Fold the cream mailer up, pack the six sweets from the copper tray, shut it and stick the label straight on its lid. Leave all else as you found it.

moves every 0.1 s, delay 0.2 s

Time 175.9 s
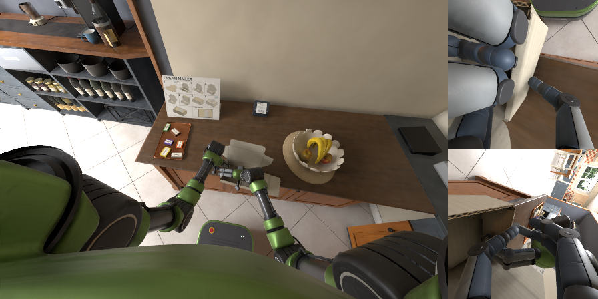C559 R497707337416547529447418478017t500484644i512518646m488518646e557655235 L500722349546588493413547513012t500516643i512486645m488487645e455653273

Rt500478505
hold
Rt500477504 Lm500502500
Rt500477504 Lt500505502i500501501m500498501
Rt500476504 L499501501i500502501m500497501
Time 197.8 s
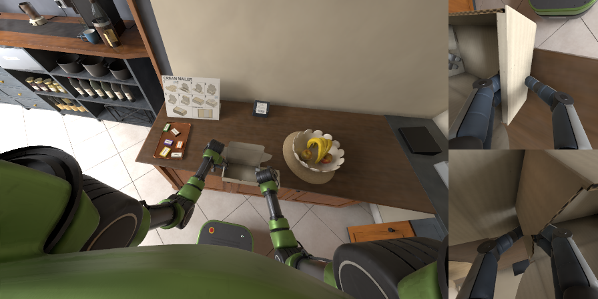C559 R556723345480583552403476501000t500496644i512510646m488510646e556655233 L499723351546589492413546515005t500510644i512488647m488488647e455653275

Rt500497500i500502500m500502500
Rt500496500i500503500m500503500
Rt500488501i500508500m500508500
R499499499t500488501i500509500m500506500
Rt500492501i500506500m500503500
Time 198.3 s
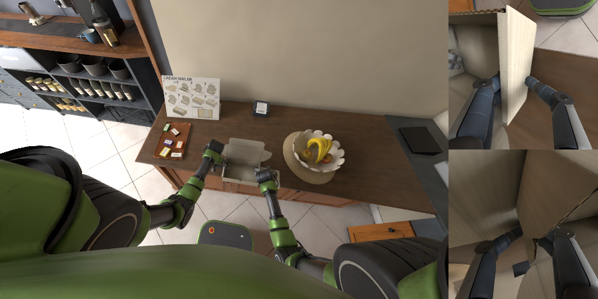C559 R556724345480583552403476501003t500492644i512513646m488513646e556655232 L499723351546589492413546515005t500510644i512488647m488488647e455653274

Rt500495501i500500501 L500499499
R500496499t500496501i500498500
R500478496t500495502
R498457493t500496501
R492443490500499503500t500499500
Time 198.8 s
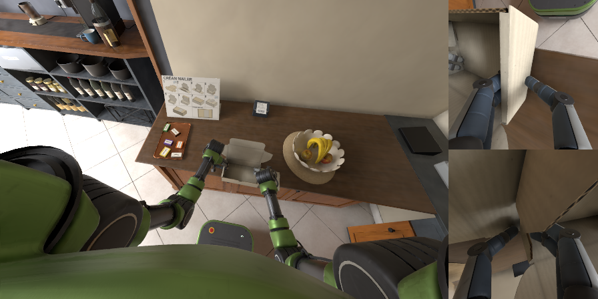C559 R555724345480583552403476502020t500481645i512519647m488518646e556655232 L499723351546589492413546515005t500510644i512488647m488488647e455653274

R484444487499498508500t500501500
R473457485497496514500t500502500
R464471485496495519500
R458482485495494523500
R455487485495494524500
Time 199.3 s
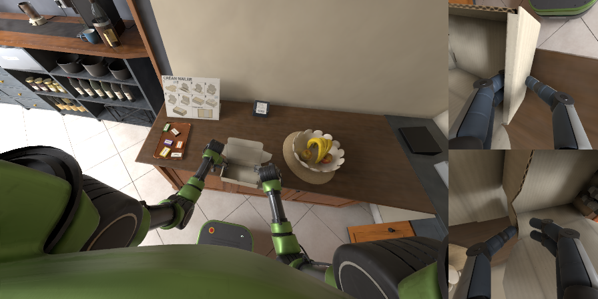C559 R551706342474582551405470500022t500480646i512519647m488518646e557654228 L499723351546588492413547515005t500511645i512490646m488488647e455653274

R455487485495494525500t500501499
R454489486495493525500
R451494491498491524500
R447502497501489523500
R443508503504487522500
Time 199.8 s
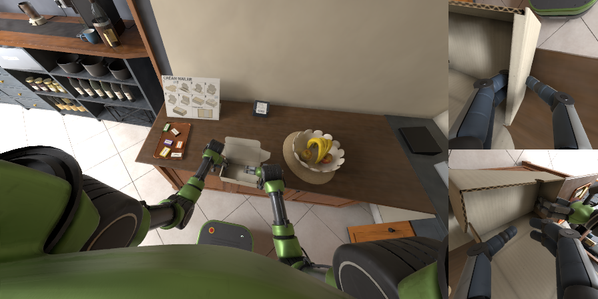C559 R531699335443571541421439496020t500481645i512518647m488518646e557654226 L499723351546588492413547515005t500511645i512491646m488488647e455653274

R440511507505486521500
R437513509505489516500
R437514509504492511500
R450515507503496506500
R468515504
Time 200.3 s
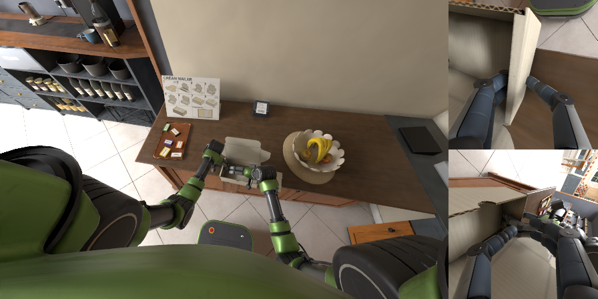C559 R510701336421552533441421483020t500481645i512518647m488518646e557655230 L499723351546588492413547515005t500511645i512491646m488488647e455653274

R485516501
R494515499
R499511499
R500506499
Rt500499501
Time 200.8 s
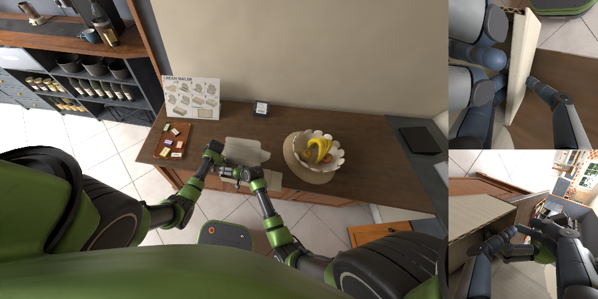C559 R497708338417547531446419479020t500481645i512518647m488518646e556655235 L499723351546588492413547515005t500511645i512491646m488488647e455653274

hold
hold
hold
R504495499
R509490498
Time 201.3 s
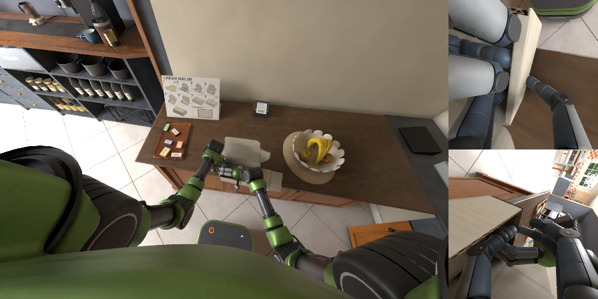C559 R497709338417547531446419479021t500481646i512518647m488518646e556655235 L499723351546588492413547515005t500511645i512491646m488488647e455653274

R513486497 L502498499501500504500
R515485496 L503498498502500509500
R516485496 L505498498502500513500
R516486497 L505498498502500514500
R511490498 L504498499502500511500
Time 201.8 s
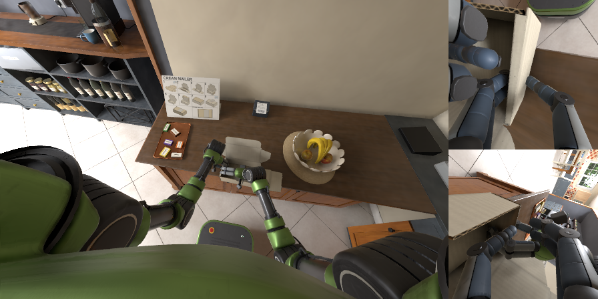C559 R501705338418547531446419479021t500480646i512518647m488518646e557655232 L499723351541591493410542516005t500511645i512491646m488488647e456652274

R506494499 L502499499501500506500
hold
Lt500488496i500513494m500512494
hold
hold
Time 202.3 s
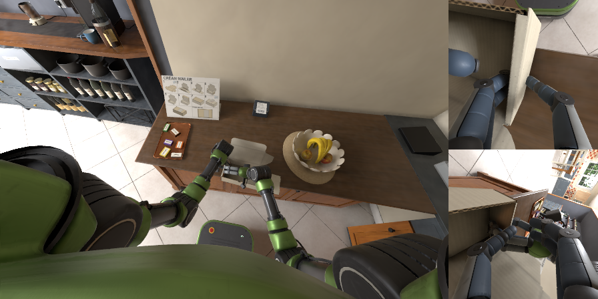C559 R504702337417547531446419479021t500480646i512518647m488518646e557655231 L500723351530595495406531516004t500511645i512491646m488488647e458652276

hold
Lt500494498i500507497m500506498
Lt500500499i500500501m500500501
Lt500501500i500499500m500498500
Lt500503500i500498500m500498500
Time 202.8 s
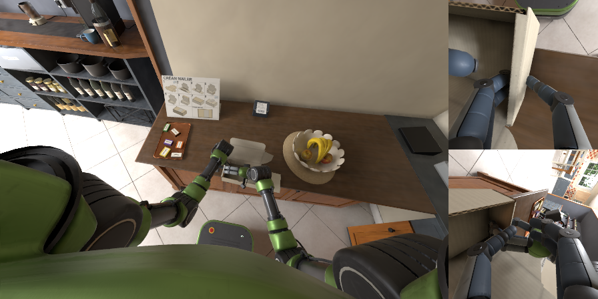C559 R504702337417547531446419479021t500480646i512518647m488518646e557655231 L500723351530595494406531516005t500512646i512490646m488489646e458652276

Lt500503500i500497499m500497499
Lt500508499i500492499m500493499
R500499499 Lt500510499i500490499m500490499
Lt500509500i500490500m500491500
Lt500504500i500494500m500493500
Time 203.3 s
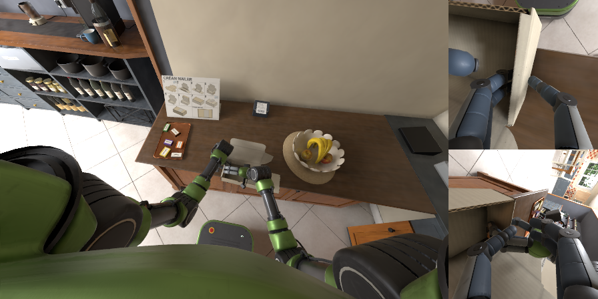C559 R504702337417547531446419479021t500480646i512518647m488518646e557655231 L500722351531595494406531516020t500519645i512483646m488481646e458652276

Lt500499501i500498501
Li500502501m500499500
Lt500498500m500502500
Li500503500m500504500
Li500503499m500504500
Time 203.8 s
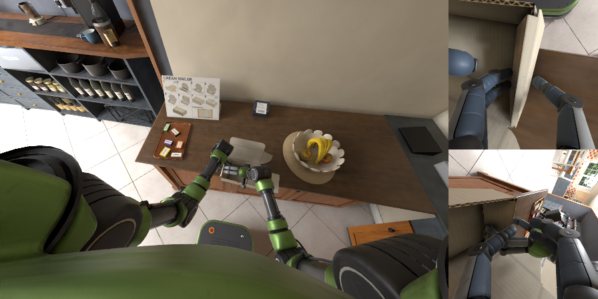C559 R504702337417547531446419479021t500480646i512518647m488518646e557655231 L500722351531595494406531516032t500524646i512476647m488473646e458652276

hold
Lm500503500
Li500502500
hold
Lm500502500
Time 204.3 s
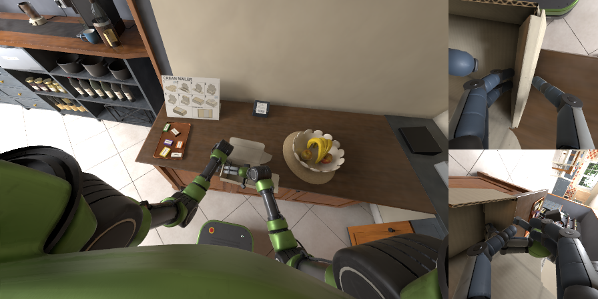C559 R504702337417547531446419479021t500480646i512518647m488518646e557655231 L500722351531595494406531516028t500523645i512478646m488477646e458652276

Li500501500m500502500
hold
Lm500502500
hold
Li500500499
L499499499500500499500i500499500
L498498500499500494500
R498500499 L497497500497500489500
